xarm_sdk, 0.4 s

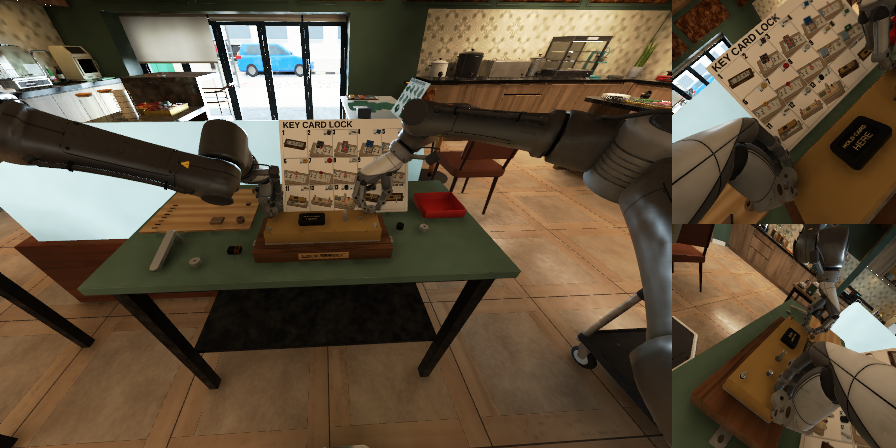R 658 -134 96, 0 -1 -100, -5 100 -1, 17, tips 16 33 134, 26 66 136, 7 67 135, -11 44 63. L 661 139 96, -1 1 -100, -98 20 1, 16, tips 16 -32 134, 25 -65 136, 6 -64 135, -11 -43 66. Base. Camera 142 -5 443, 79 -4 -62, -6 -100 0
right.set_servo_cartesian([657.7, -133.5, 96.4, -179.3, 0.0, -177.4])
right.set_gripper_position(139)
right.move_thumb(15.7, 33.4, 134.3)
right.move_index(25.9, 66.3, 135.8)
right.move_middle(7.0, 66.7, 135.4)
right.move_ring(-10.8, 44.0, 63.4)
left.set_servo_cartesian([660.6, 139.2, 96.0, 179.4, 0.5, -101.5])
left.set_gripper_position(129)
left.move_thumb(15.6, -32.3, 134.0)
left.move_index(25.4, -64.8, 135.9)
left.move_middle(5.8, -63.7, 134.8)
left.move_ring(-10.8, -43.4, 65.5)
base.move(0.0, 0.0, 0.0)

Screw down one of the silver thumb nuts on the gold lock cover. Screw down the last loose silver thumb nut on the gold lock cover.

right.set_servo_cartesian([658.8, -134.3, 96.4, -179.5, 0.5, -211.6])
right.set_gripper_position(15)
right.move_thumb(17.6, 50.2, 129.0)
right.move_index(23.9, 56.3, 132.7)
right.move_middle(6.7, 57.7, 131.8)
right.move_ring(-10.8, 46.0, 60.6)
left.set_servo_cartesian([660.8, 140.1, 96.1, 179.7, -0.1, -135.4])
left.set_gripper_position(2)
left.move_thumb(16.5, -47.9, 129.1)
left.move_index(24.4, -54.7, 131.9)
left.move_middle(6.3, -56.4, 131.6)
left.move_ring(-10.8, -44.6, 61.5)
